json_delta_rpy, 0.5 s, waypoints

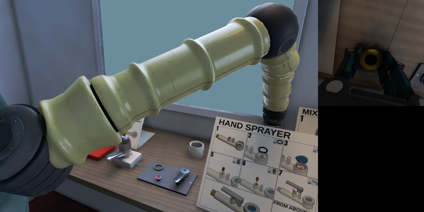R 677 -796 20, 0 0 -100, 29 96 0, 45. Base. Camera -213 -502 556, 93 17 -34, 18 -98 1

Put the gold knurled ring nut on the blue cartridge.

{"arm": {"position": {"x": -24.3, "y": 160.4, "z": 106.8}, "rotation": {"roll": 0.1, "pitch": -0.3, "yaw": 30.7}, "grip": 0.31}, "base": {"forward": 0.1, "left": 0.0, "turn_left": 0.0}}
